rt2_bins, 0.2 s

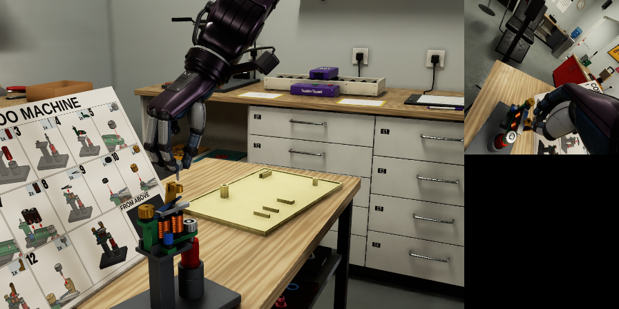R 594 31 213, 3 -1 -100, 83 56 2, 8, tips 13 30 104, 20 50 105, 5 52 105, -8 35 47, -18 35 43. Base. Camera 551 677 402, -4 -96 -27, -100 4 0

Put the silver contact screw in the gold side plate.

0 126 128 128 128 128 128 255 128 128 128 128 128 128 128 128 128 128 128 128 128 128 128 128 128 128
